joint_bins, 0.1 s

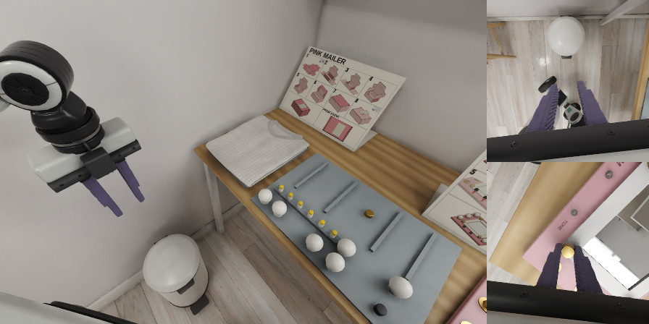R joints 47 120 -99 108 -80 39 -98, 124 -602 45, 0 0 -100, 98 -19 0, 22. L joints 101 77 -93 133 97 -94 -64, 319 303 223, 0 0 -100, 86 -51 0, 36. Torso joints 377. Base. Camera 148 19 587, 67 16 -73, 23 -97 0

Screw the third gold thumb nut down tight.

124 127 130 126 133 128 166 0 128 128 128 128 128 128 128 71 128 128 128 128
